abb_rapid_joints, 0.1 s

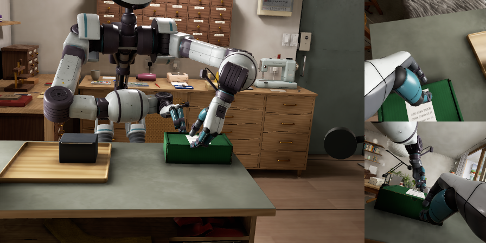R joints 86 18 -92 116 -24 -99 105, 684 137 920, 71 15 -69, 70 -24 67, 3, tips 21 41 153, 24 75 155, 9 54 93. L joints 110 30 -82 60 100 -79 34, 874 120 957, -58 -36 -73, -81 13 57, 16, tips 21 -33 153, 23 -84 155, 9 -54 93. Torso joints 434. Base. Camera 2190 -319 1361, -93 28 -24, 27 96 6
T_ROB_R: MoveAbsJ [86.3,18.4,-92.2,115.7,-23.9,-99.3,105.4], vmax, fine, tool0;
T_ROB_R: g_MoveTo 3.3;
T_ROB_R: Set_thumb [21.2,40.8,153.4];
T_ROB_R: Set_index [23.8,75.1,154.7];
T_ROB_R: Set_middle [8.7,54.0,92.9];
T_ROB_L: MoveAbsJ [109.7,29.9,-81.7,59.6,100.1,-78.8,34.0], vmax, fine, tool0;
T_ROB_L: g_MoveTo 15.9;
T_ROB_L: Set_thumb [21.1,-32.7,153.3];
T_ROB_L: Set_index [22.6,-83.5,155.0];
T_ROB_L: Set_middle [8.8,-54.4,92.8];
Set_torso [433.9];
Set_base [0.0,0.0,0.0];

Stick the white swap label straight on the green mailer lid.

T_ROB_R: MoveAbsJ [86.3,18.4,-92.2,115.7,-23.8,-99.1,105.5], vmax, fine, tool0;
T_ROB_R: g_MoveTo 4.3;
T_ROB_R: Set_thumb [21.0,40.8,153.6];
T_ROB_R: Set_index [23.5,76.0,154.9];
T_ROB_L: MoveAbsJ [108.8,30.4,-81.7,60.5,99.5,-78.1,34.2], vmax, fine, tool0;
T_ROB_L: g_MoveTo 15.8;
T_ROB_L: Set_thumb [21.3,-32.9,153.3];
T_ROB_L: Set_index [22.3,-83.3,154.9];
T_ROB_L: Set_middle [8.8,-53.7,92.6];
